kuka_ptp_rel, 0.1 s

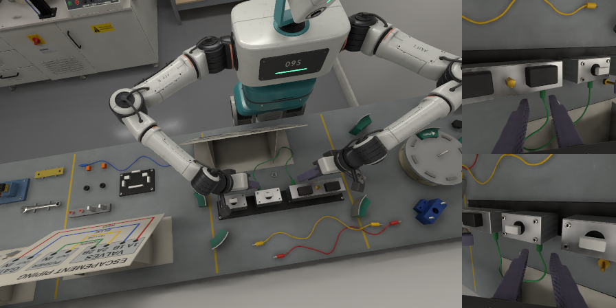R joints 103 57 -112 102 -56 61 -142, 439 -173 106, -8 52 -85, -12 -85 -51, 36. L joints 102 34 -108 103 -68 55 -113, 437 29 107, -4 -42 -91, 12 -90 41, 34. Torso joints 385. Base. Camera 624 -224 894, -38 -1 -93, 14 99 -6

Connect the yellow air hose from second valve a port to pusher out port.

R: PTP_REL {A1 1.02, A2 -0.56, A3 -0.22, A4 -0.89, A5 0.48, A6 1.33, A7 4.11}
R: GRIP(50.3)
L: PTP_REL {A1 1.21, A2 0.84, A3 -0.38, A4 0.48, A5 0.00, A6 0.66, A7 3.53}
L: GRIP(50.5)
